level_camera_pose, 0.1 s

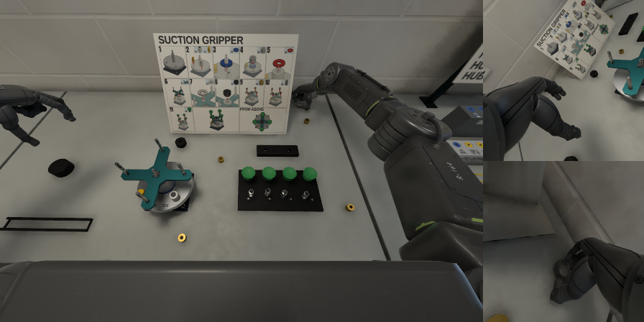R 241 496 591, 1 100 -1, -50 1 87, 23, tips 13 15 91, 14 63 91, 5 37 59, -8 34 54, -18 33 48. L -398 275 258, 0 100 0, -42 0 -91, 64, tips 12 -1 105, 20 -78 105, 5 -78 105, -9 -34 56, -18 -33 50. Base. Head 0 57. Camera 497, 0 84 54, 100 0 0
R560624398501600499450501587023t500500500i500500500m500500500r500500500l500500500 L400569314500600500458500409064t500500500i500500500m500500500r500500500l500500500 B500500500 E500500

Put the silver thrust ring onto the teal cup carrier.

R560619398501600499450501586008t500503499i500497499m500500498r500500499l501500498 L400569314500600500458500409065
